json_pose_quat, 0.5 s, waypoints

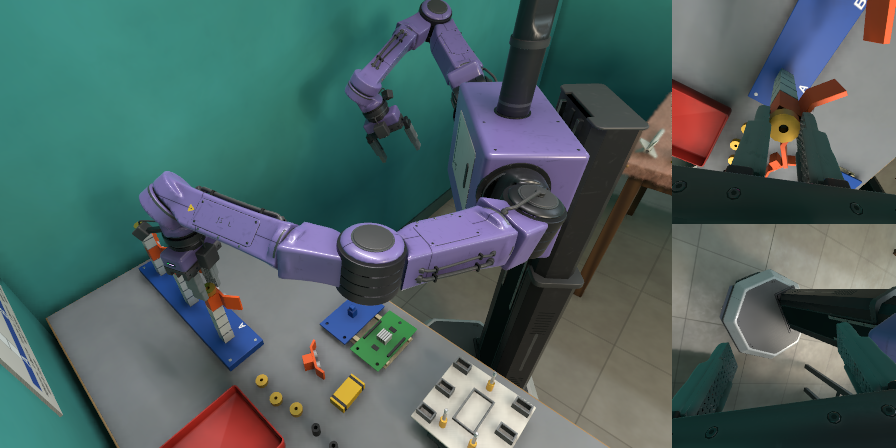R 255 -221 191, -49 -1 -87, -86 16 48, 94. L 638 294 186, 0 0 -100, -32 -95 0, 27. Base. Camera 304 772 758, 11 -76 -64, -99 -10 -6
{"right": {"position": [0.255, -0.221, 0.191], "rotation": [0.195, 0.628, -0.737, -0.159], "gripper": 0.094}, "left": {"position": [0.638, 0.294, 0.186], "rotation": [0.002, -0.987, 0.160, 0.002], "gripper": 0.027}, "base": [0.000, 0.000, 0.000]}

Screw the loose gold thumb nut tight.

{"right": {"position": [0.255, -0.222, 0.191]}, "left": {"rotation": [-0.001, -0.963, -0.269, 0.001], "gripper": 0.038}}
